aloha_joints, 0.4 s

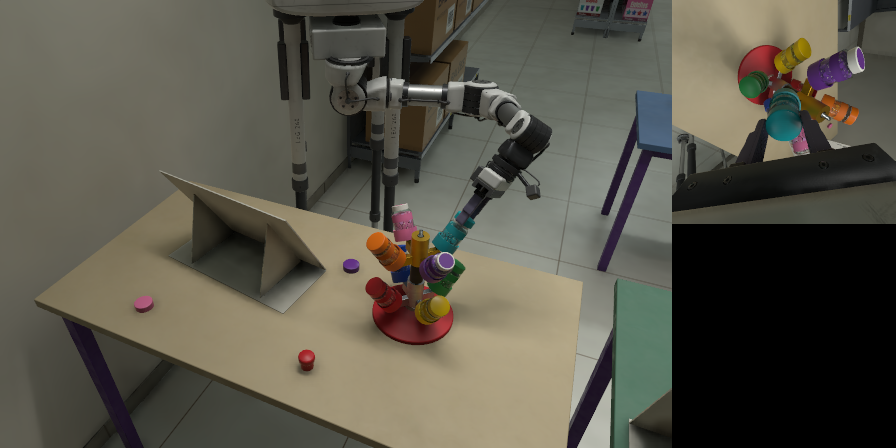R joints -81 89 79 89 59 86 124, 720 211 264, 15 -55 -82, 67 -55 49, 45. Torso joints 678. Base. Camera 1608 -149 926, -80 6 -59, 9 100 -2
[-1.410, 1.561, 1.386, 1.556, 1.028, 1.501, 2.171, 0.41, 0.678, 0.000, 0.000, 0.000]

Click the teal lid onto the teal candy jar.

[-1.403, 1.550, 1.396, 1.565, 1.040, 1.485, 2.164, 0.32, 0.678, 0.000, 0.000, 0.000]
